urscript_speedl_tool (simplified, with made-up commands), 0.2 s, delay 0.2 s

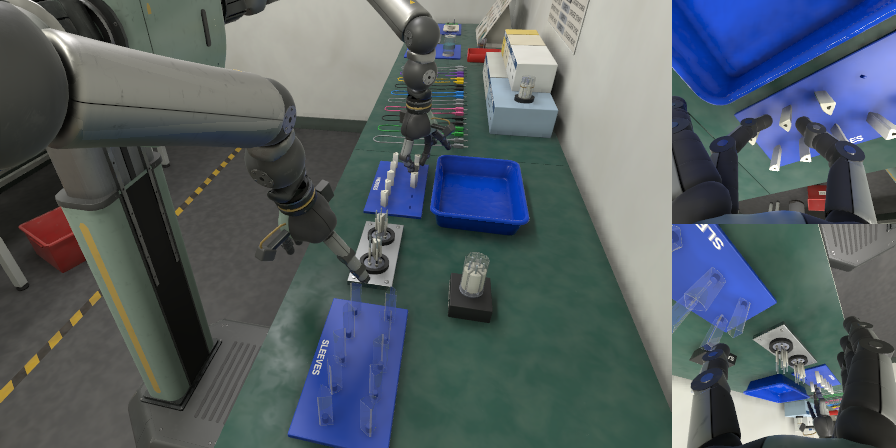R -28 464 562, 24 93 28, -75 0 66, 126, tips 0 -75 145, 23 74 147, 0 74 147, -23 74 147. L 194 518 990, 6 100 6, -73 8 -68, 26, tips 0 23 145, 23 -102 129, 0 -21 147, -23 -102 129. Base. Camera 568, -2 58 81, 100 3 0

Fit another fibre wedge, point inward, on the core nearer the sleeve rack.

right: speedl(in_tool([0.000, 0.000, 0.000, 0.00, 0.00, 0.00]), a=5)
right: rq_move(0)
right: set_thumb([0.000, 0.000, 0.000])
right: set_index([0.000, 0.000, 0.000])
right: set_middle([0.000, 0.000, 0.000])
right: set_ring([0.000, 0.000, 0.000])
left: speedl(in_tool([0.000, 0.000, 0.000, 0.00, 0.00, 0.00]), a=5)
left: rq_move(232)
left: set_thumb([0.000, 0.000, 0.000])
left: set_index([0.000, 0.000, 0.000])
left: set_middle([0.000, 0.024, 0.000])
left: set_ring([0.000, 0.000, 0.000])
set_base([0.000, 0.000, 0.00])
